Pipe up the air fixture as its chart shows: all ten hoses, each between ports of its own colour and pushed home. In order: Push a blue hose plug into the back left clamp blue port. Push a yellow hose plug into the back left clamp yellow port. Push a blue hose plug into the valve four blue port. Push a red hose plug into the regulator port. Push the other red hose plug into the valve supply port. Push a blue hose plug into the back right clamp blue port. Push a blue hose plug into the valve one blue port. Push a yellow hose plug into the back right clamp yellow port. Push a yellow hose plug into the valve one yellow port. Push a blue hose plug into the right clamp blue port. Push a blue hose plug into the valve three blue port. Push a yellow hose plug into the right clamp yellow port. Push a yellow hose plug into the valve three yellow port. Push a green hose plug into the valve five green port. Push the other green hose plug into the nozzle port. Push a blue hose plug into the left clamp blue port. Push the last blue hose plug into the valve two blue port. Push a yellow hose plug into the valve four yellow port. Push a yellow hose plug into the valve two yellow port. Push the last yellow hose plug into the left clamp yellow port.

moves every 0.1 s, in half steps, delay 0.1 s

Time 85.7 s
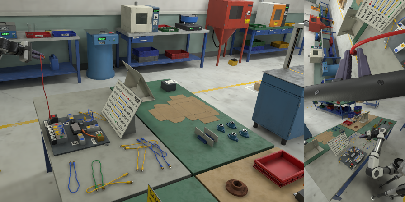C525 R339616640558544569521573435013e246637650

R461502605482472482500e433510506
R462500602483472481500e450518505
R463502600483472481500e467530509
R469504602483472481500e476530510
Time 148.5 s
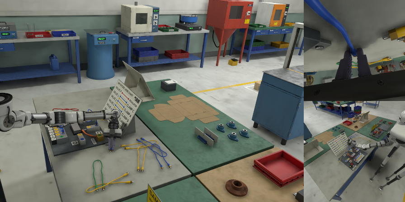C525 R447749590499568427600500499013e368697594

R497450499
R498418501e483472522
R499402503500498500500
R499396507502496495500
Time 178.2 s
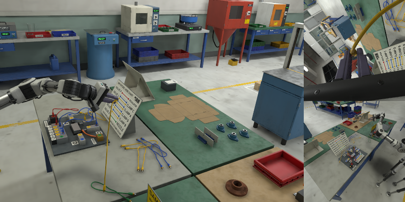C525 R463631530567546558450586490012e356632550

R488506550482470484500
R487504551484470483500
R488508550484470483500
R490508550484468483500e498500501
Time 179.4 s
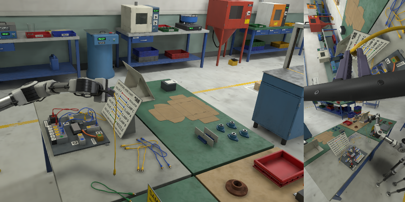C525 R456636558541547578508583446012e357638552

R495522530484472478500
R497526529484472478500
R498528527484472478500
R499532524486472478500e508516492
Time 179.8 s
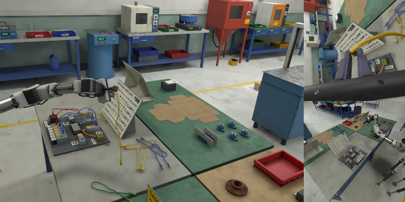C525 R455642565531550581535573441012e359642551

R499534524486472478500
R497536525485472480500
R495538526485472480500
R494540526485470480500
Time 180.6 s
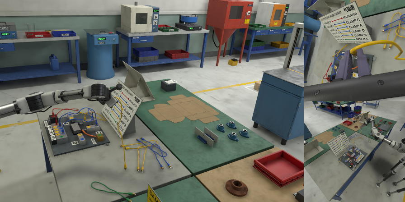C525 R453657576514559580576545453012e361651549

R474542547488468481500
R469542552489468483500
R464544554490468482500e483524527
R461546557490466482500e481522527
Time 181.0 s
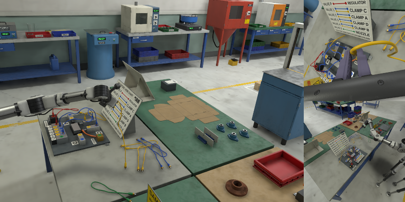C525 R446666587504564577590532469012e359656553

R457548559490466482500e477526533
R453550565490466482500
R450554568490468482500
R448558573490468482500
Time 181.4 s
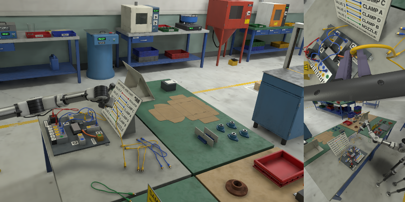C525 R437676599495569572598518490012e354662560

R446558572491468484500
R440556570492470486500
R434552571492472486500e452534541
R428550573493474488500
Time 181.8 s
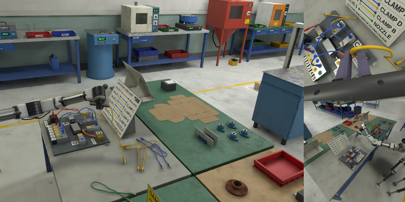C525 R427686612488573567599509508012e346670567

R424550573494476490500
R426552567494480490500
R434562560494482492500
R443574552495486493500
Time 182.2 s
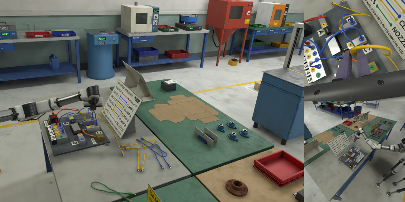C525 R411697626484577561597501523012e335678574

R463590535e462548512
R478602524e471548503
R490608524e482546494
R493602531e492538490
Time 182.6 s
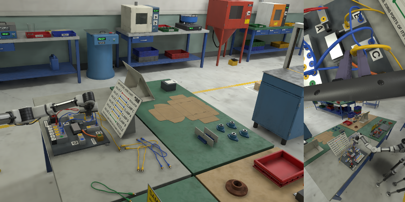C525 R404718634483579559596500528012e329688574

R493576535
R494546533
R498520520
hold
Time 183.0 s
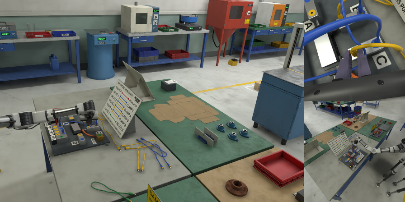C525 R403730640483579559596500528012e329691573

hold
hold
hold
R496508500
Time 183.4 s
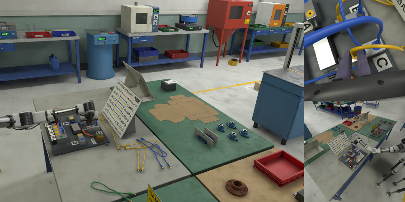C525 R403730640483579559596500528012e329691573

R493514499
R496516500
R498510501
R500510500
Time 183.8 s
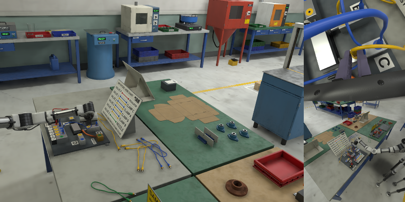C525 R402732640483579559596500528012e328693573

R500510500
R500510500
R500510500
R499510498
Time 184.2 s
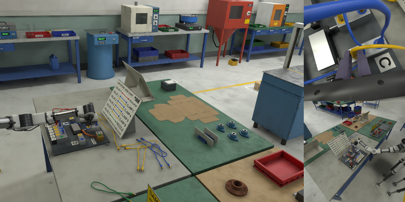C525 R402734640483578560596500528012e328693573

R497512499
R497516499
R497518499
R497522499
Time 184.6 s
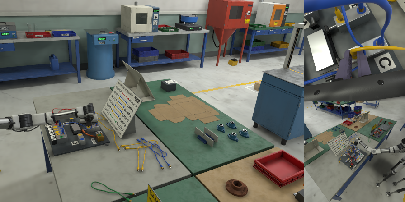C525 R402735640484578561596499527012e328694573

R497524499
R497524499
hold
R497520499
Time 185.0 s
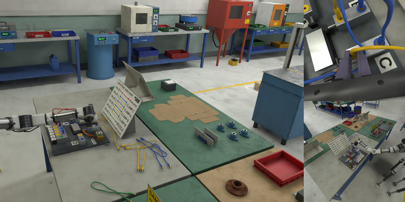C525 R402736640484578561596499527012e328695572

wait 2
R497512499
R497506499
R497502499
R497498499
R497496499
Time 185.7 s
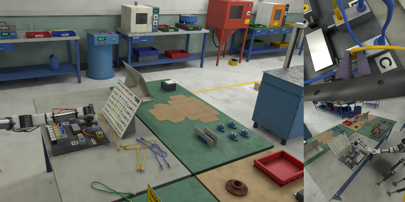C525 R402736640483578560596499527012e328695572

hold
hold
R497498499
R497498499500498500514
R497500499500498500510
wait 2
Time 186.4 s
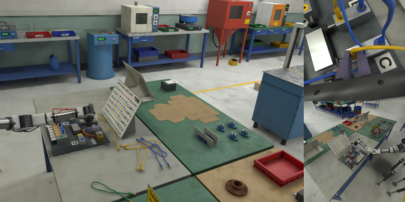C525 R402736640484579560596499528018e328695572

hold
hold
R500498500
R503486492
R507470480
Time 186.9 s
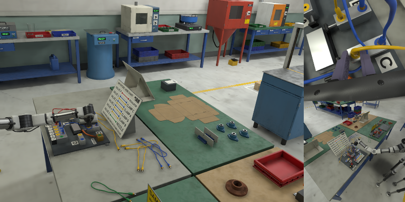C525 R402736640483579559596499528022e328694572

R511452469e500482506
R511438465
R511432463
R511432463
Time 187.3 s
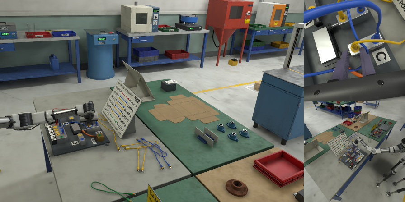C525 R404724633483579560596499528022e328691574

R509430464
R508430466
R506444474
R505458485
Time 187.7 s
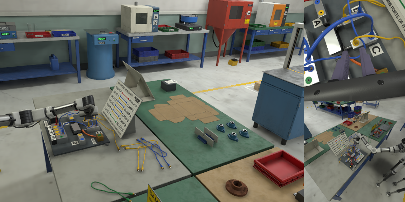C525 R406711627483579560596499528022e330687574

R502480495
hold
R500500500
hold
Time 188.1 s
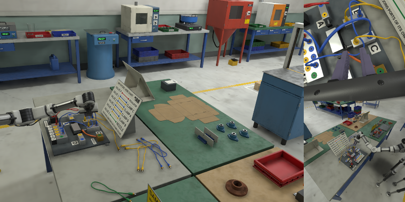C525 R406707625483579559596499528022e331685574

hold
R500500489493500499500e499494503
R502500478483500496500
R504498464474500494500
R509498453468498490504
R509498449465498489500e504494500
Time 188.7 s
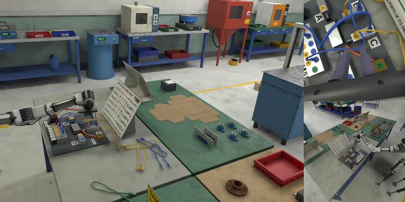C525 R407707620486586549596500528022e332685574

R508498447463498489500e497482508
R505498450463498489500e493476514
R505496450463498489500e490480513
R505496450463498489500e491488510
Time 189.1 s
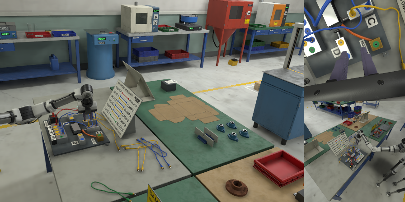C525 R409707608494597522595499530026e331682576

R505494448463498489500e492492508
R506492448463498489500e493498505
R506492448463498489500e494502502
R507494449463498489500e494504502
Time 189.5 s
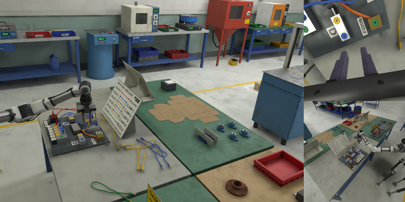C525 R410705598501600497595500531026e329681577

R508494451463498489500e491502504
R510492450465498489500e487504505
R510490450464496487504e487504505
R512490450464498487500e487508505
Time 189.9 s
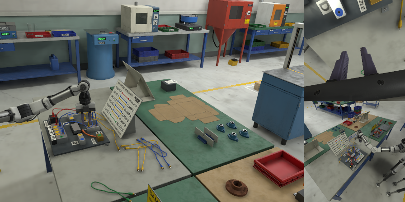C525 R412704589509597476595500533026e327682578

R510490450465498489500e487508505
R507494460470498491500e489510505
R504492472480498493505e490506502
R500498485490500496500e494506500
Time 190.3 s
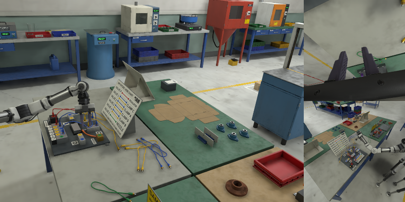C525 R414702579517588455594500535031e325683578

R502500495496500500497
hold
R500500500500500500500
hold
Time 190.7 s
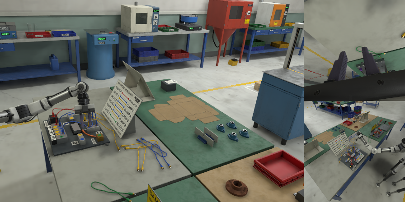C525 R414702579517587453594500535030e325683578

hold
hold
B501500500
B508502500
B521506500
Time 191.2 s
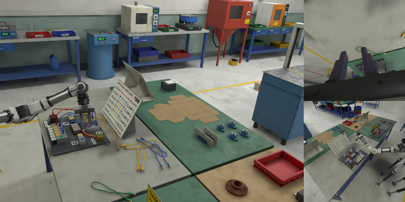C525 R414702579517587453594500534028e325684579

B536511500
B549514500
B557516500
B560517500
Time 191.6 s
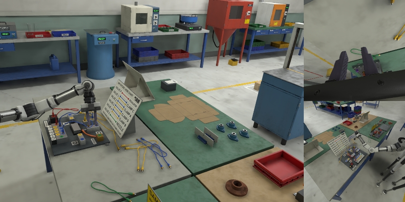C525 R427702588517587453594500535028e340684590

B558517500
B551515500
B541512500
B527507500
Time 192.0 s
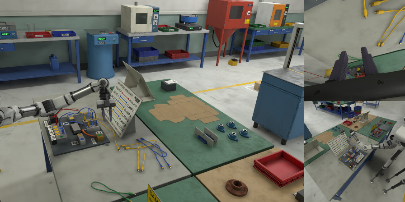C525 R447703604517587453594500534028e358683603

B512503500
hold
hold
hold
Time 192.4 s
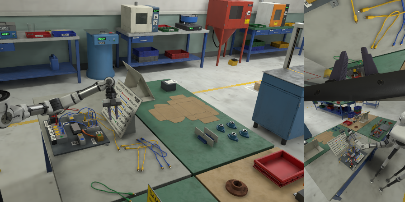C525 R450702605517587453594500534028e360683605

hold
hold
hold
hold
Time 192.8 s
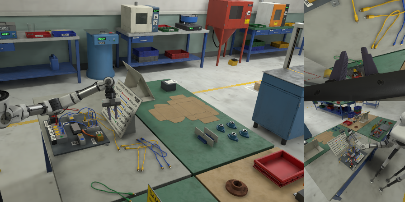C525 R450702605517587453594500534028e360684605

hold
R506516500493500499500e496502502
R511532500485500495503e494504502
R516552502477500492500e500518494
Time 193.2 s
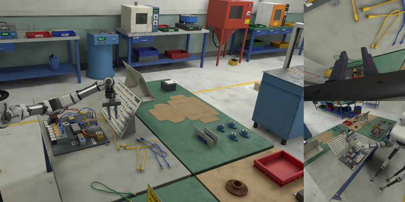C525 R450704605518585451594500534028e360684605

R520564502474500489500
R522578502472500490496
R520584500475500491495
R516586502480500493500
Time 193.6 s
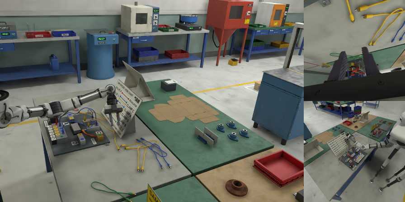C525 R454717605523573436594500534030e363690601

R511586500487500495500
R509586490
R506584478
R507566475500500500500
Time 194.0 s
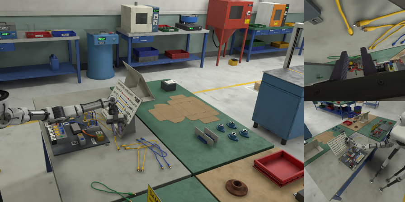C525 R457735604525567430594500534026e366696596

R507546480
R504522490e499504498
hold
R501500502
